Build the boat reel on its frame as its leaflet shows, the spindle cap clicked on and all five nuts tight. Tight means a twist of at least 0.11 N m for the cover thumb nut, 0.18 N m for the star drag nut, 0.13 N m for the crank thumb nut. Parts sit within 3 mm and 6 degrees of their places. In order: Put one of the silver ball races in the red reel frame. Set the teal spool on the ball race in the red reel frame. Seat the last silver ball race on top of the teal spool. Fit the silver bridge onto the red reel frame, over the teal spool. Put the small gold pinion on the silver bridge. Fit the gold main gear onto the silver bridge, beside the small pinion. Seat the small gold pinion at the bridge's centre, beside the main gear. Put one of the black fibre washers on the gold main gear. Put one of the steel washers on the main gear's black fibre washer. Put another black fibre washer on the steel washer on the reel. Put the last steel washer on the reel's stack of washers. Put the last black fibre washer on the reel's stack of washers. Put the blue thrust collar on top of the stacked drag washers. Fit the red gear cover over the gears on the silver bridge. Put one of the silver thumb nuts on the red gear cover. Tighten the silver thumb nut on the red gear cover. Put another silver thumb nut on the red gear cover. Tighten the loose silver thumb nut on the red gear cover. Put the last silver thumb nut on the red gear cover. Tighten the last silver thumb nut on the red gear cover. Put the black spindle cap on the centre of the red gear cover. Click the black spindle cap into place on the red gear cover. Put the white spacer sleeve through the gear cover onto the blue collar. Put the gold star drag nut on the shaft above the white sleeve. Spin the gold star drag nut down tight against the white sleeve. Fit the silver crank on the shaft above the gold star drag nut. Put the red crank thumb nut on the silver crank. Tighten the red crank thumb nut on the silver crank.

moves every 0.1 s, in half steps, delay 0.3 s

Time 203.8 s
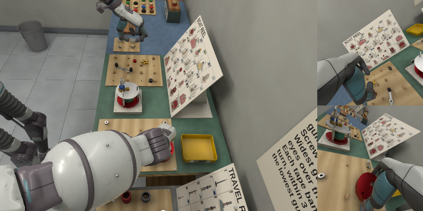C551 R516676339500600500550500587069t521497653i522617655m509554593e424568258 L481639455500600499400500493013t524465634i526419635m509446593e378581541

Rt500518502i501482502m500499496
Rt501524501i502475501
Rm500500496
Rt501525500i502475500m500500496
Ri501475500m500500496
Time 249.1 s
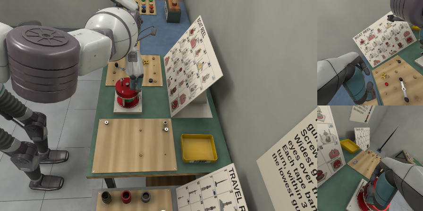C551 R488655398500600500513500401006t524539632i527576634m509555588e453567324 L474634474500600499400500493013t524465634i526419635m509446593e362571551

R502498496500394500500i499501501e501438436
R500500496500398500500m499500501
R500498496502434500500m499500501
hold
R500500502502496500500m500500501
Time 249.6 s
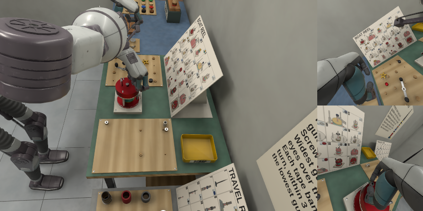C551 R489656398500600499568499426007t524538633i526578635m509554592e453558316 L474634474500600499400500493013t524465634i526419635m509446593e362571551

Rt500502500i500499500
Rt500505500i501495500
R500500498
Rt500499500i500498500
Rt500503498i500498498m500500499
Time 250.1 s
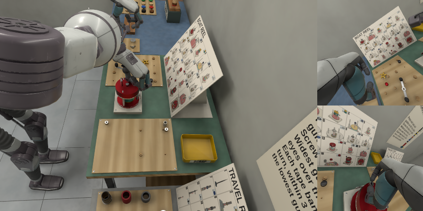C551 R489655398500600500581500441007t524539633i526578635m508554593e453554310 L474634474500600499400500493013t524465634i526419635m509446593e362571551

Rt501510495i501491495m500500496
Rt502518491i503485491
Rt502518491i503486492m500500496
R500500500500508500500t503518492i503485492m500500496e502496508
R500500500500544500500i503485493m500500496e504516534
